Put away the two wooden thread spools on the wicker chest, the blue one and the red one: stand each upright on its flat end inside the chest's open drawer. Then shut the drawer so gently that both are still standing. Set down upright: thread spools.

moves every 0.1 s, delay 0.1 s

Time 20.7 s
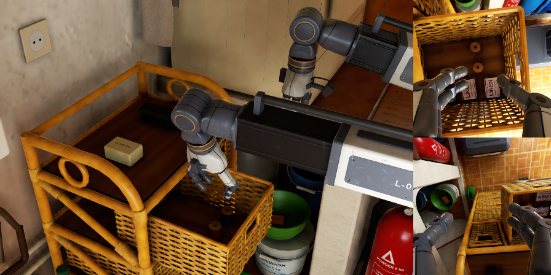C534 R553661493498600502445501417082t500446646i512546647m488546647e577603487 L507679462519595523577500436045t500532645i512469646m488470646e517623438

R497536446501503503500t500508500i500488500m500488500 L508462449
R496537447502504504500t500509500i500488500m500488500 L508465446
R493538449502504505500t500509500i500488500m500488500 L508468446
R491540451503504506500t500509500i500488500m500488500 L507470448
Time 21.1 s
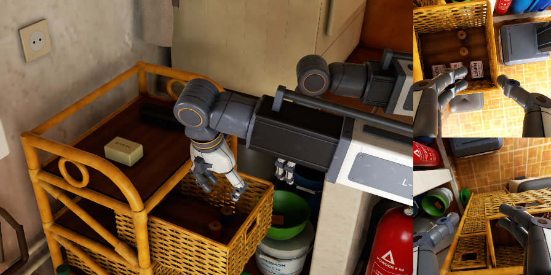C534 R551678471494600505440501420059t500456646i512532647m488532647e579617468 L510664440519595524577500436045t500532645i512469646m488470646e521610420

R490542456506503509500t500511500i500487500m500487500 L507474455
R491544463509503512500t500512500i500487500m500487500 L506479461
R492542472510502514500t500512500i500494500m500494500 L505484469
R492540480510500514500t500513500i500495500m500495500 L503487477
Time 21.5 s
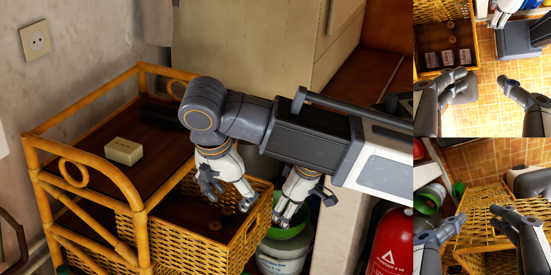C534 R546697453481597517436501423031t500469646i512517647m488517647e582632449 L512654421519595524577500436045t500532645i512469646m488470646e524601404

R491537489509499513500t500513500 L502492488
R489534496508500511500t500504499i500495499m500495499 L501497496
R488527502505500507500t500511495i500489496m500489496
R489520504t500504499i500497499m500497499
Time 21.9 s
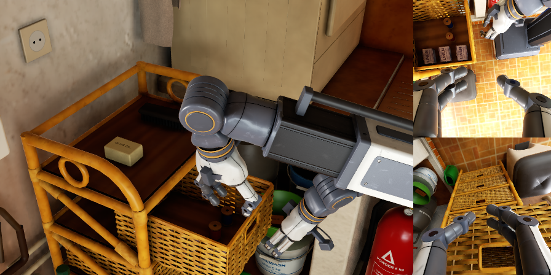C534 R542712449465589529436500423015t500481645i512513647m488513647e586648438 L513652417520595524577500436045t500532645i512469646m488470646e525599399

R494511504t500510497i500495498m500495498
R499503501500500501500t500498502i500506502m500506502
R501499500t500498502
hold
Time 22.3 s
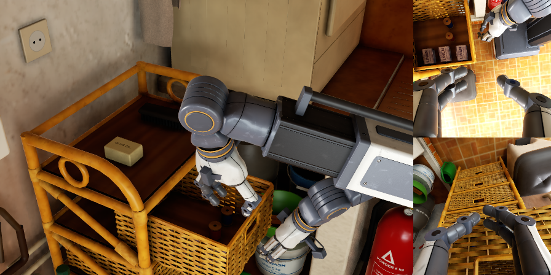C534 R539716451464588530436500423006t500487644i512510646m488510646e584654438 L513652417520595524577500436045t500532645i512469646m488470646e525599399

hold
hold
R501498501 L501499501
R501497501
L501499501
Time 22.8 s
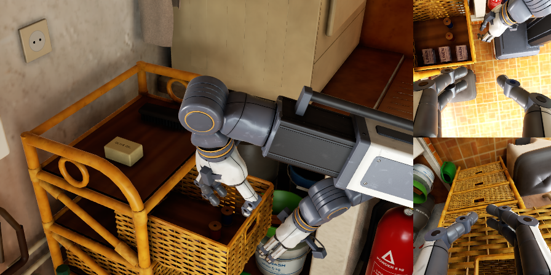C534 R539716451464588530436500423012t500485646i512514647m488514647e584654438 L513652417520595524577500436045t500532645i512469646m488470646e525599399

R501499500
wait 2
R496499503
R491499506
R489499507
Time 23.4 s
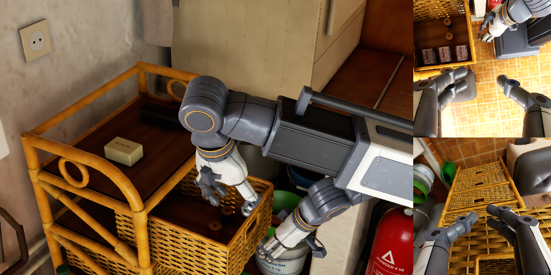C534 R538716451464588530436500423012t500485646i512514647m488514647e583654438 L513652417520595524577500436045t500532645i512469646m488470646e525599399

R490498506
R490498506
R490499506
R488499507
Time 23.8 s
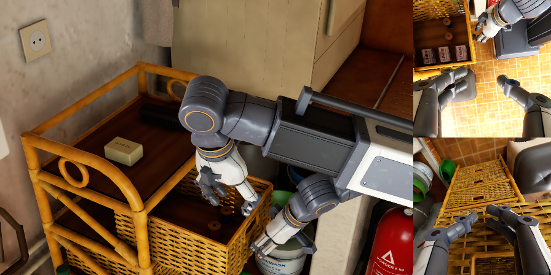C534 R534716454464588530436500423012t500485646i512514647m488514647e579654440 L513652417520595524577500436045t500532645i512469646m488470646e525599399

R486499508
R483499510
R480498511
R479498512
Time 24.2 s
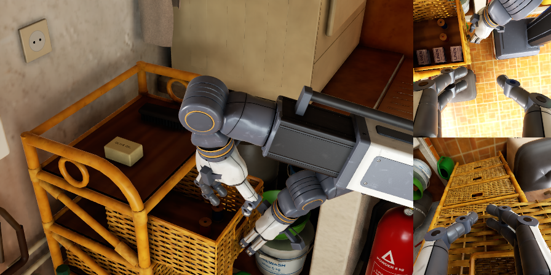C534 R528716457464588530436500423011t500485646i512514647m488513646e573654443 L513652417520595524577500436045t500532645i512469646m488470646e525599399

R479499512
R479499512
R478499513
R478499513501499500500m500502501
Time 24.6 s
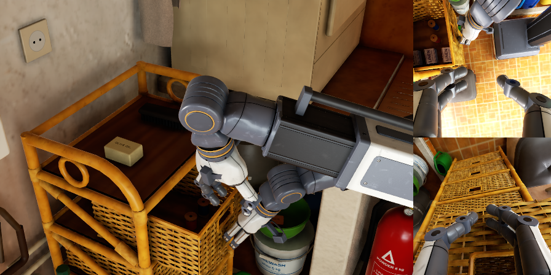C534 R518716462464588530436500423011t500485646i512514647m488513646e564655446 L513652417520595524577500436045t500532645i512469646m488470646e525599399

R479499512
R479499512m500503501
R479499512
R478499512
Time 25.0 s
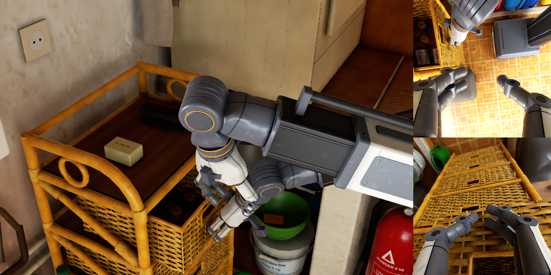C534 R509716467464588530437501422011t500485646i512514647m488512646e555655450 L513652417520595524577500436045t500532645i512469646m488470646e525599399

R479499512m500504501
R480498512
R481498511
R484499508
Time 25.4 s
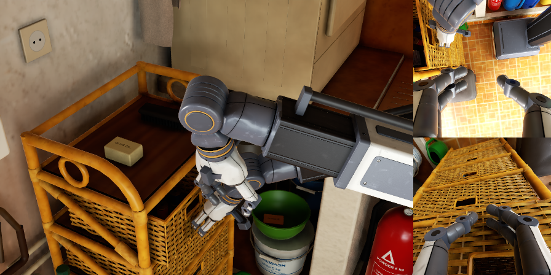C534 R500716472464588530437501422011t500485646i512514647m488514646e546655454 L513652417520595524577500436045t500532645i512469646m488470646e525599399

R487499507
R490498506m500503501
R492498505
R494499504
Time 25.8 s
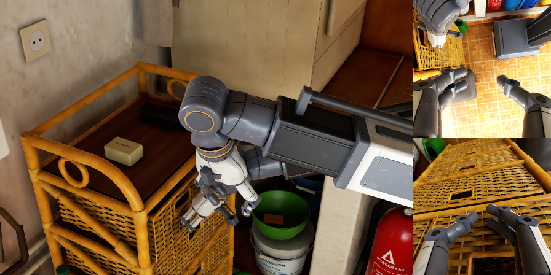C534 R494716475464588530437501422012t500485646i512514647m488514646e540656457 L513652417520595524577500436045t500532645i512469646m488470646e525599399

R494499503
R495499503
R496499503m500502501
R498499502
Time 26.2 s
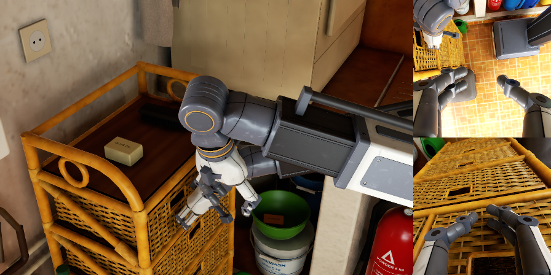C534 R491716477464588530437501422012t500485646i512514647m488515647e537656458 L513652417520595524577500436045t500532645i512469646m488470646e525599399

hold
Rm500503502
hold
R500499501
R507498497
R517497492t500496500i500504500m500507501
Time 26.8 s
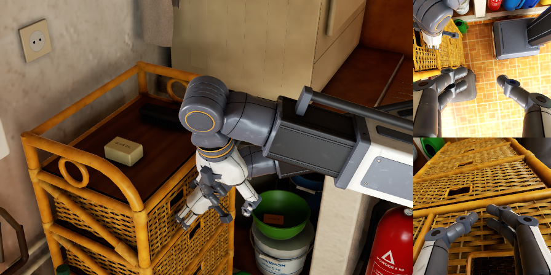C534 R491716477464588530437501422012t500485646i512514647m488514647e537656458 L513652417520595524577500436045t500532645i512469646m488470646e525599399

R528495485t500490500i500510500m500510500
R534491482t500497500i500503500m500501499
R537487481t500491500i500509500m500506499
R537485481t500497500i500503500m500502499
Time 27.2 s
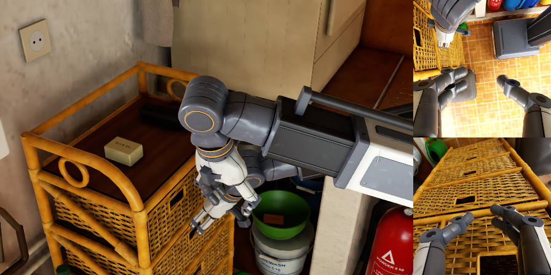C534 R502714470463588530437500422024t500479646i512520647m488521647e547654454 L513652417520595524577500436045t500532645i512469646m488470646e525599399

R533486483t500489500i500511500m500511500
R528487485t500483500i500517500m500517500
R522488488t500482500i500518500m500518500
R517490491
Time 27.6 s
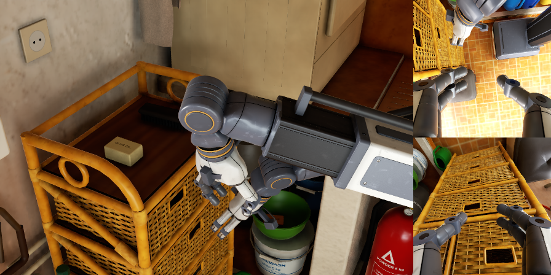C534 R516708463463588530437500422052t500465646i512534647m488534647e561649448 L513652417520595524577500436045t500532645i512469646m488470646e525599399

R510494495
hold
hold
hold
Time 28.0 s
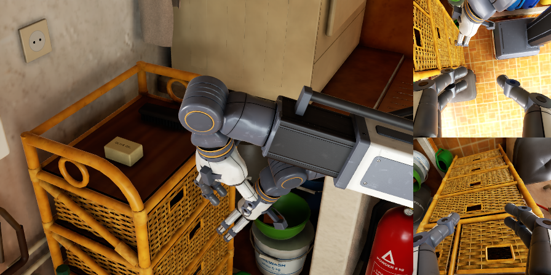C534 R519706462464588530437501422069t500456646i512542647m488543647e565647446 L513652417520595524577500436045t500532645i512469646m488470646e525599399

hold
hold
hold
hold
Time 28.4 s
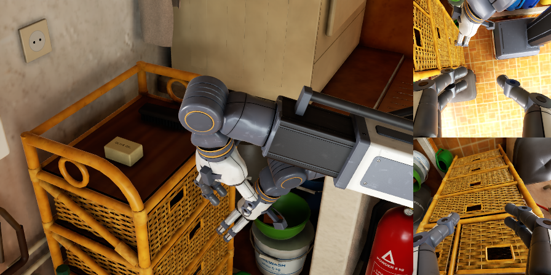C534 R519706462464588530437501422069t500456646i512542647m488543647e565647446 L513652417520595524577500436045t500532645i512469646m488470646e525599399

hold
hold
hold
hold
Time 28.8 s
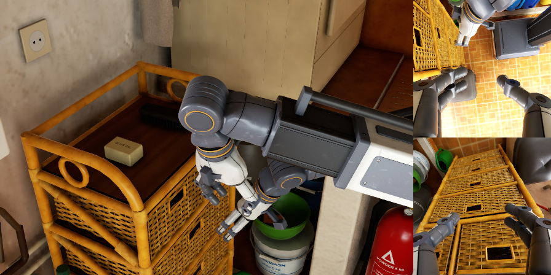C534 R519706462464588530437501422069t500456646i512542647m488543647e565647446 L513652417520595524577500436045t500532645i512469646m488470646e525599399

done
